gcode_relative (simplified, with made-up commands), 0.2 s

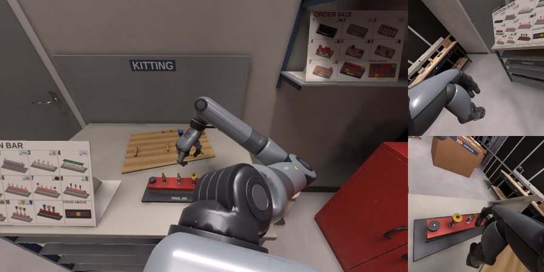R 220 -491 976, -1 0 -100, 59 80 0, 23, tips 17 19 108, 26 74 109, 6 44 75, -13 40 67. L 450 300 1128, 0 0 -100, -96 29 0, 32, tips 17 -22 124, 26 -71 124, 6 -71 124, -13 -40 67. Base. Head -77 36. Camera 69 -85 1415, 18 -78 -59, -98 -22 0

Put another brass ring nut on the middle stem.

T1 G91 G1 X20.8 Y-40.9 Z-2.9 A0.0 B0.0 C-5.2 S23.5
T2 G91 G1 X0.0 Y0.0 Z0.0 A0.0 B0.0 C0.0 S32.1
